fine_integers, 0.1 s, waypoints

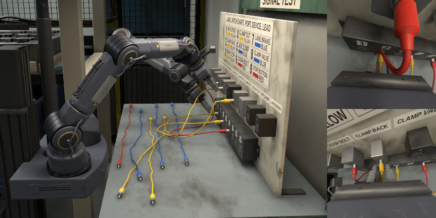R 631 79 197, 63 20 -75, 1 -97 -26, 25. L 631 159 66, 64 -21 -74, -2 -96 26, 25. Base. Camera 361 -1406 532, 4 96 -28, 100 -4 0
63116,7900,19680,-27234,1142,-9748,2450,63050,15903,6560,27130,1084,9788,2538,0,0,0

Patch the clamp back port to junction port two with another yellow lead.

58163,6398,22492,-27257,1111,-9819,2850,58621,16523,10952,27124,991,9791,2838,72,8,-2
